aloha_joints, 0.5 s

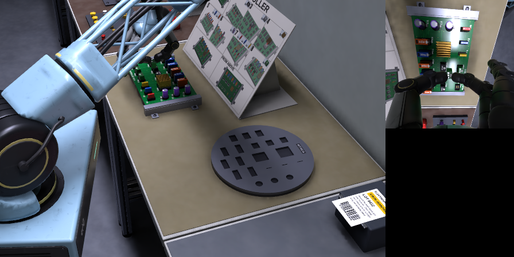R joints -36 65 61 90 -60 65 -85, 270 698 88, -3 -3 -100, -95 -30 4, 7, tips 0 -16 158, 30 95 176, 0 14 160, -30 95 177. Torso joints 580. Camera 346 -684 919, 2 79 -62, 100 -3 0
[-0.632, 1.142, 1.069, 1.571, -1.047, 1.139, -1.487, 0.05, 0.000, -0.016, 0.158, 0.030, 0.095, 0.176, 0.000, 0.014, 0.160, -0.030, 0.095, 0.177, 0.580]

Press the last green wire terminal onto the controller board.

[-0.799, 1.226, 1.054, 1.397, -1.063, 1.180, -1.464, 0.00, 0.000, -0.012, 0.156, 0.030, 0.095, 0.176, 0.000, 0.008, 0.157, -0.030, 0.095, 0.176, 0.580]
